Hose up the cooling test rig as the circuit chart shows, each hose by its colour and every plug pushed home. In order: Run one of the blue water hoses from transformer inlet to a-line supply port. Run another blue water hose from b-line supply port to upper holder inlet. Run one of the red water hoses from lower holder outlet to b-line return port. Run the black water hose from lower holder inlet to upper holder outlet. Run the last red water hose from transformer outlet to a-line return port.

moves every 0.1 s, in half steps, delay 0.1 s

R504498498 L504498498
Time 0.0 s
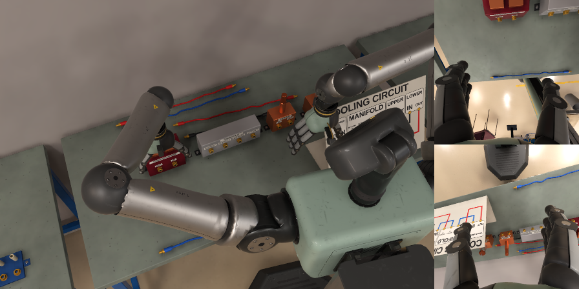C557 R560751413500600500402500479126t500425645i523574647m500574647r477574647e630674434 L445764407500600500598500521126t500576645i523426647m500426647r477426647e436672335

Ri500503499r500503499
Ri500511495r500511495
Ri500517491r500517491
Ri500520489r500520489
Ri500514491r500514491
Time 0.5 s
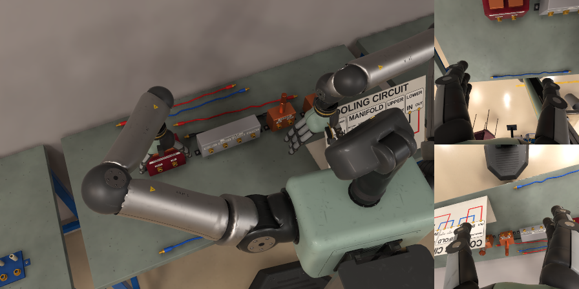C557 R560751413500600500402500479126t500425645i523585641m500574647r477585641e630674434 L445764407500600500598500521126t500576645i523426647m500426647r477426647e436672335

Ri500513490r500513490
Ri500506495r500506495
Ri500509492r500509492
hold
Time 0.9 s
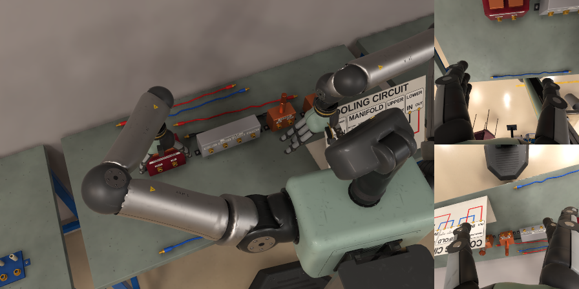C557 R560751413500600500402500479126t500424645i523597634m500574647r477597634e630674434 L445764407500600500598500521126t500576645i523426647m500426647r477426647e436672335

Ri500504496r500504496 Li500498499r500498499
Ri500503497r500503497 Li500490495r500490495
Ri500503497r500503497 Li500486493r500486493
Ri500503498r500503498 Li500480489r500480489
Li500484491r500484491
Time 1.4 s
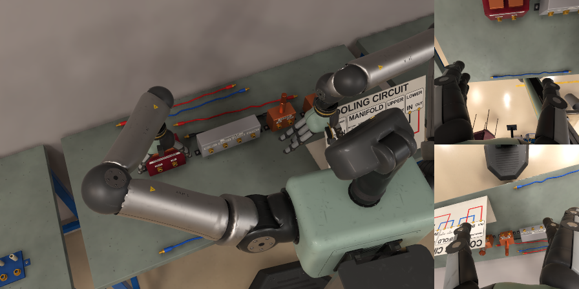C557 R560751413500600500402500479126t500424645i523600632m500574647r477600632e630674434 L445764407500600500598500521126t500576645i523419643m500426647r477419643e436672335

Ri500503497r500503497 Li500487491r500487491
Ri500501499r500501499 Li500491492r500491492
hold
hold
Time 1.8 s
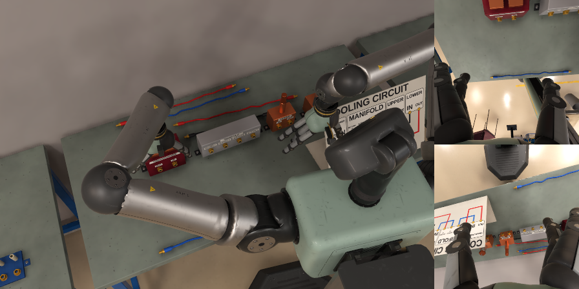C557 R560751413500600500402500479126t500424645i523602629m500574647r477602629e630674434 L445764407500600500598500521126t500576645i523401633m500426647r477401633e436672335

B499503502
Li500499500r500499500 B497512506
B494525510
B491536515
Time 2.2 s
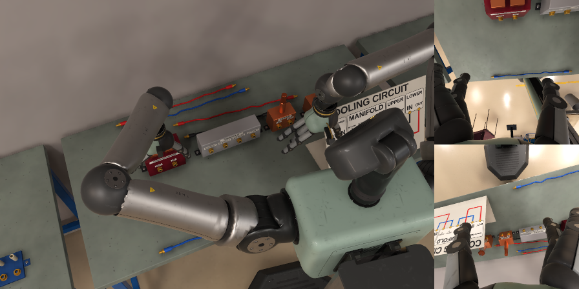C557 R558751413500600500402500478126t500424645i523602629m500574647r477602629e627674433 L443763405500600500598500522126t500576645i523397629m500426647r477397629e434672333

B488544520
B486551523
B486554524
B486554524
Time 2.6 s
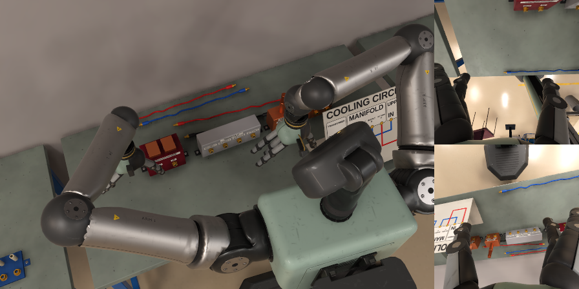C557 R535751402500600500404500472126t500424645i523602629m500574647r477602629e604674427 L421764388500600500596500528126t500576645i523397629m500426647r477397629e417672316

B487551523
R509500502 B488546521
B490537517
B493526512
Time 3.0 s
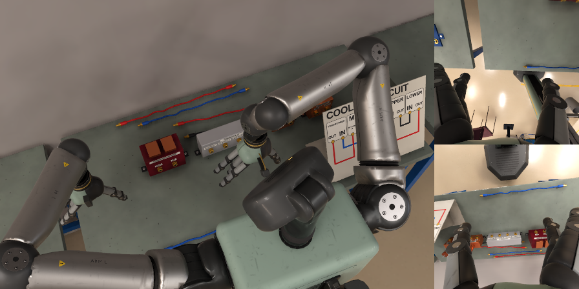C557 R509751389501600500406500466126t500424645i523602629m500574647r477602629e577674419 L396764367500600500594500534126t500576645i523398629m500426647r477398629e398672294

B497515507
hold
hold
hold
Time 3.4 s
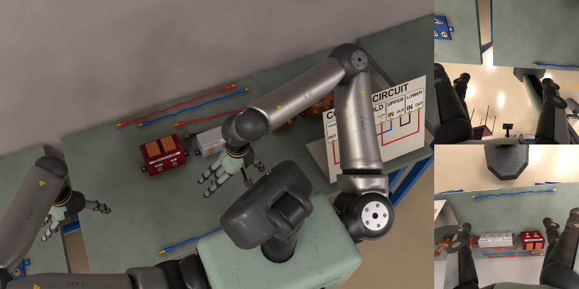C557 R501751383501600500407501463126t500424645i523602629m500574647r477602629e568674415 L388764358501600500593500537126t500576645i523398629m500426647r477398629e392672287

hold
L494500492
hold
hold
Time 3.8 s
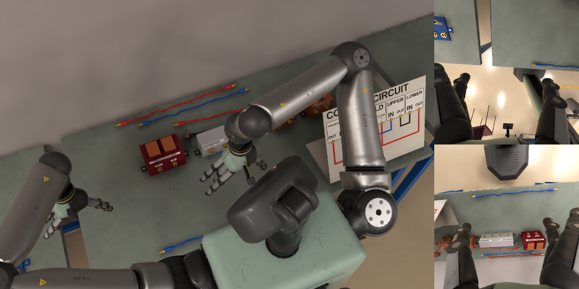C557 R502751384500600500407500463126t500424645i523602629m500574647r477602629e567674415 L389764359500600500593500536126t500576645i523398629m500426647r477398629e392672287

hold
hold
E493499
E472497
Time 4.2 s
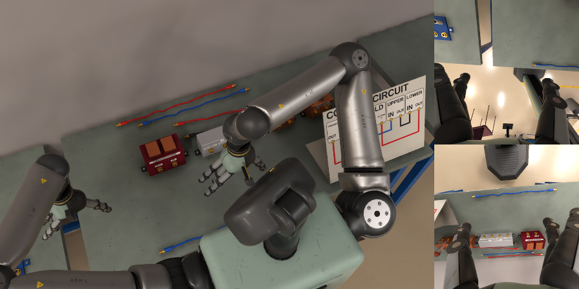C557 R501751384500600500407500463126t500424645i523602629m500574647r477602629e568674415 L389764359500600500593500537126t500576645i523398629m500426647r477398629e392672287

R500498494 E444494
E423492
E423492
E445494
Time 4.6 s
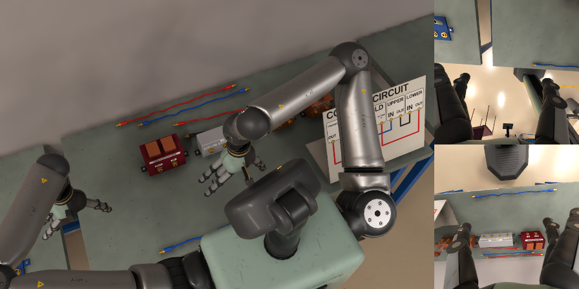C557 R501751383500600500407500463126t500424645i523602629m500574647r477602629e567674415 L389764359500600500593500537126t500576645i523398629m500426647r477398629e392672287

hold
hold
hold
hold
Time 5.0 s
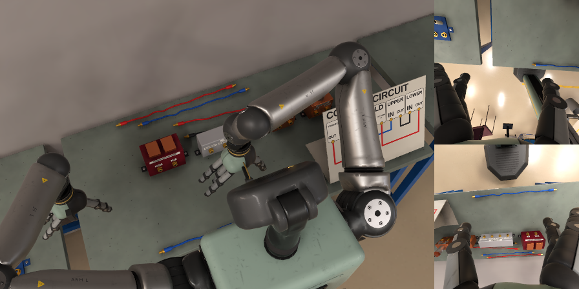C557 R501751384500600500407500463126t500424645i523602629m500574647r477602629e567674415 L389764359500600500593500537126t500576645i523398629m500426647r477398629e392672287

hold
hold
hold
R504492500e500494500 L503492499e499494504
R504478500e500480500 L503478499e499480504
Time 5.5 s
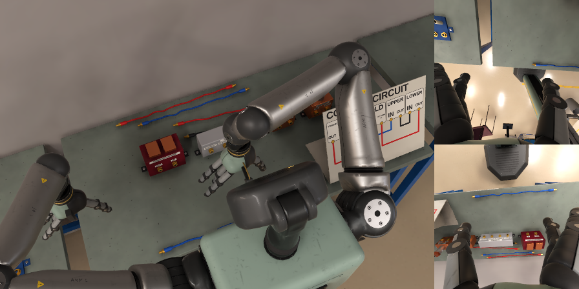C557 R501751384500600500407500463126t500424645i523602629m500574647r477602629e567674415 L389764359500600500593500537126t500576645i523398629m500426647r477398629e392672287

R503464499e498466499 L503462497e501464503
R503452497e498458499 L503450497e503456503
R503450497e499456497 L503448497e503454503
R503454499e498460499 L503454497e502456505
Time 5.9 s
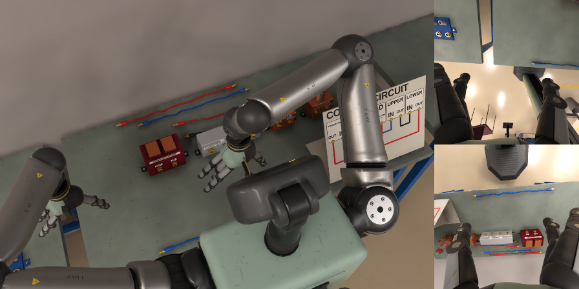C557 R501743384500600500407500463126t500424645i523602629m500574647r477602629e567667415 L389756359500600500593500537126t500576645i523398629m500426647r477398629e392665287

R503458499e497462501 L503458499e500460504
R503462499e497462501 L503460499e499462504
R503460499e499460502 L503458499e499458504
R503464497e499462504 L503462497e498458506
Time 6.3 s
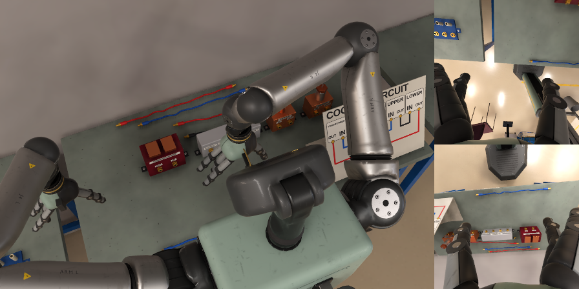C557 R501734384500600500407500463126t500424645i523602629m500574647r477602629e567658415 L389747359500600500593500537126t500576645i523398629m500426647r477398629e392656286

R505474498e496470505 L505472498e495466507
hold
hold
R503498499
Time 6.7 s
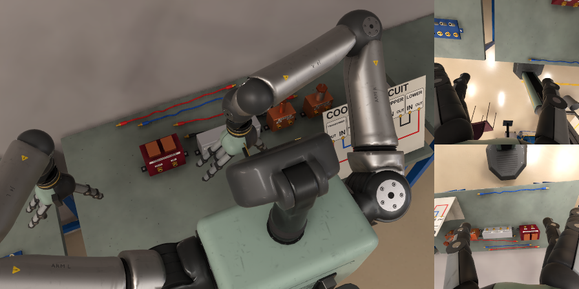C557 R501729384500600500407500463126t500424645i523602629m500574647r477602629e567651416 L389741359500600500593500537126t500576645i523398629m500426647r477398629e391650287

hold
hold
hold
L503498497500498500500
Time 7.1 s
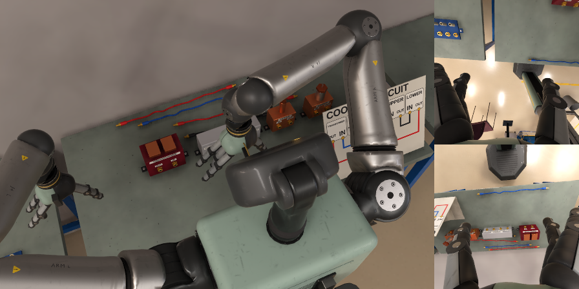C557 R501729384500600500407500463126t500424645i523602629m500574647r477602629e567652415 L389741359500600500593500537126t500576645i523398629m500426647r477398629e392650287

L501498496500496500500
L498500495500492500500
L497504492502486501500
L495506490502482501500
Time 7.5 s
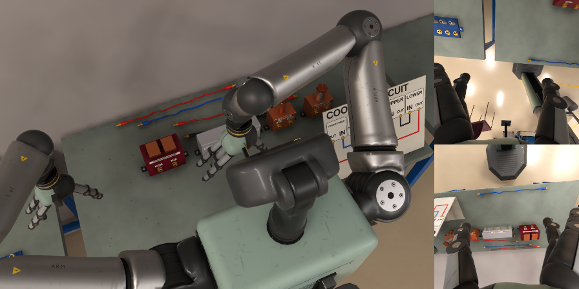C557 R501728384500600500407500463126t500424645i523602629m500574647r477602629e567652415 L388742359501600500592500540126t500576645i523398629m500426647r477398629e391650286

L494506487501478498500e498506493
L493508486501474498500
L493512484502470501500
L491514484503466499500e494514487
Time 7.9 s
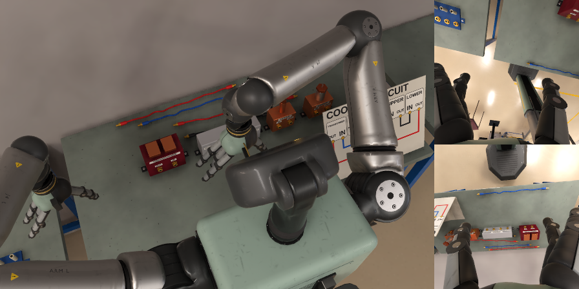C557 R501728384500600500407500463126t500424645i523602629m500574647r477602629e567652415 L386744356501600501584498554126t500576645i523398629m500426647r477398629e390653284

L492516482501462498500
L493520480501458498500
L493524480501456498500e491524484
L493524480500454496500
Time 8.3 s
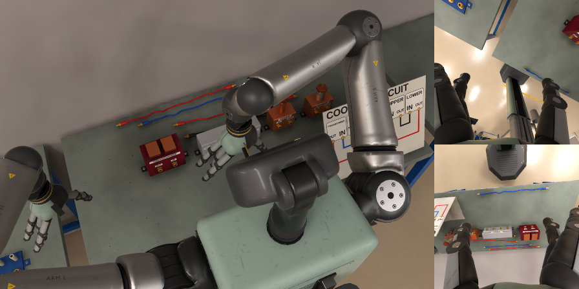C557 R501728384500600500407500463126t500424645i523602629m500574647r477602629e567652415 L384748353502600502564497576126t500576645i523398629m500426647r477398629e389657279

L495528479500450496500e491526484
L498532478500446496500
L500534478500444496500
L504536480498442495500
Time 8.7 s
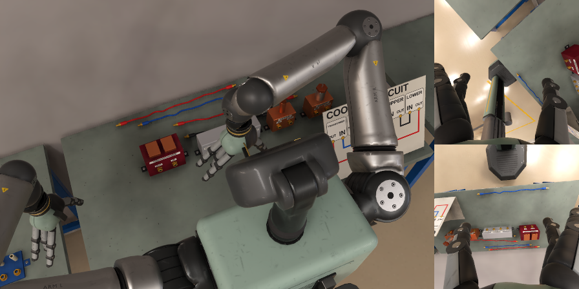C557 R501728384500600500407500463126t500424645i523602629m500574647r477602629e567652415 L382755349505600504531495595126t500576645i523398629m500426647r477398629e387664275

L507540481498440495500
L510542485497440492500
L514544486497440492500
L518548488495438491500e490546492
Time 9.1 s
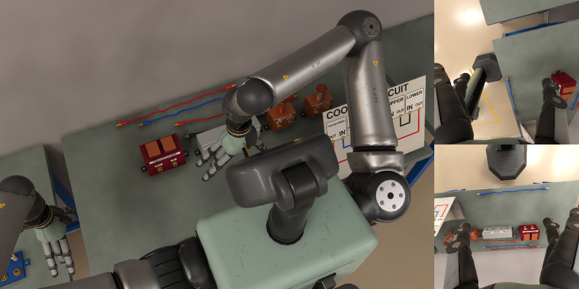C557 R501728384500600500407500463126t500424645i523602629m500574647r477602629e567652415 L383764345508600505485497599126t500576645i523398629m500426647r477398629e385672271

L523548490493436491500e489556496
L526548493492436493500e489556500
L531548497492438493500e489556500
L535550499490438492500
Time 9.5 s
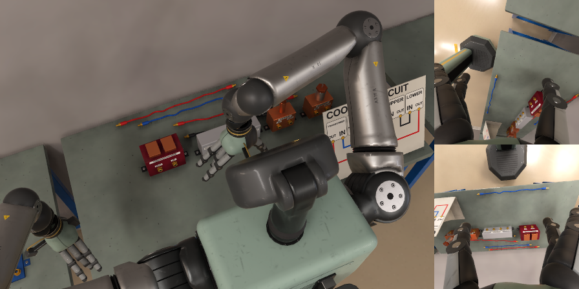C557 R501728384500600500407500463126t500424645i523602629m500574647r477602629e567652415 L387775343512599505441504580126t500576645i523398629m500426647r477398629e383683270

L538550502488438491500
L543550504488436491500
L546546509488438493500
L548544510488440493500e495562519
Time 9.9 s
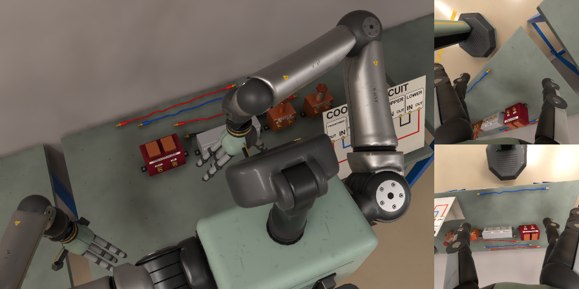C557 R501728384500600500407500463126t500424645i523602629m500574647r477602629e567652415 L395787344517598504411514543126t500576645i523398629m500426647r477398629e381693272

L549542513487442495500e494552526
L551538514484442496500
L555538518484440496500e495550539
L555536518486444499500
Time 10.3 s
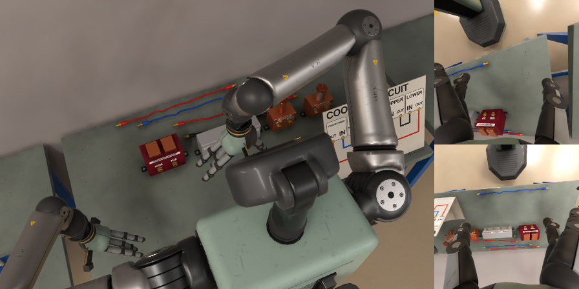C557 R501728384500600500407500463126t500424645i523602629m500574647r477602629e567651416 L405796347520598502402520498126t500576645i523398629m500426647r477398629e380705277

L551530518486448499500e497538540
L552528514485450500500
L549524517486450503500e501530548
L550524515486452503500e501524548
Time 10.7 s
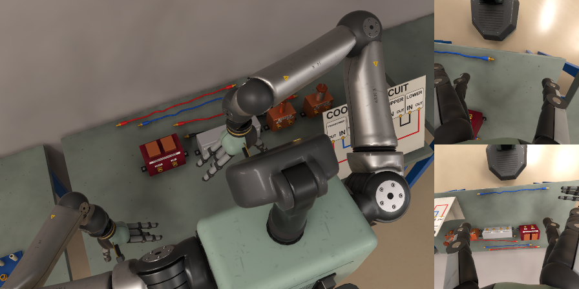C557 R501728384500600500407500463126t500424645i523602629m500574647r477602629e567652415 L416804351521598499411518457126t500576645i523398629m500426647r477398629e380714285

L545520516488454504500e502522548
L542518514489456506500e502522548
L539516515490458509500e502518548
L538512513493460508500e504514549
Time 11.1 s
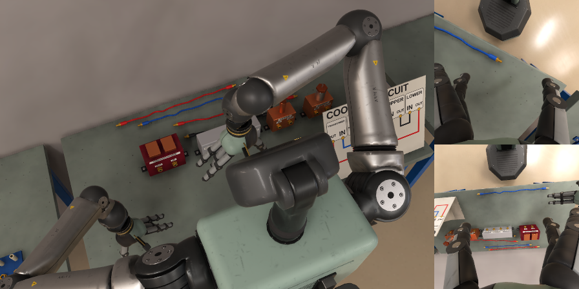C557 R501729384500600500407500463126t500424645i523602629m500574647r477602629e567652415 L426809355518598496432510427126t500576645i523398629m500426647r477398629e380719296

L534510511493460508500e505510547
L530510512494462510500e507508548
L524508510494464510500e507504548
L522508509496466511500e508502546
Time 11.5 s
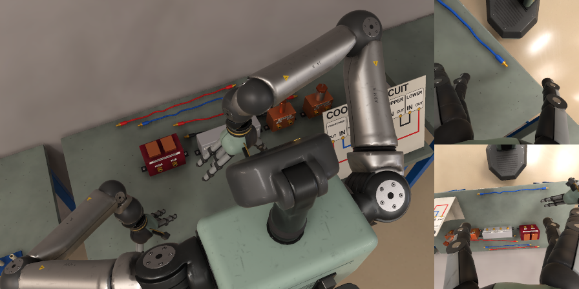C557 R501728384500600500407500463126t500424645i523602629m500574647r477602629e567651415 L433812358513599495457501410126t500576645i523398629m500426647r477398629e381722306

L520506510497468512500e506502543
L518504509498470510500e507498542
L514504508500472511500
L510502506500474511500e508496535
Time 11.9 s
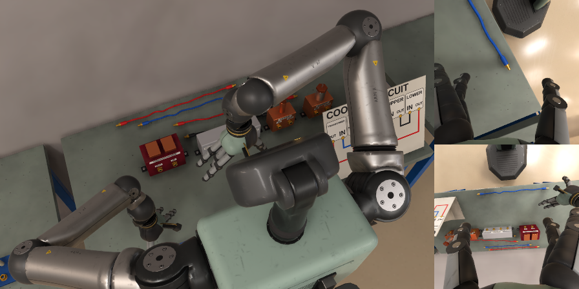C557 R501729384500600500407500463126t500424645i523602629m500574647r477602629e567652415 L437814360506600495481496402126t500576645i523398629m500426647r477398629e383722316

L509502504501474509500e507492537
L508500507503478510500
L506500507503480510500e508494529
L504498506502482507500
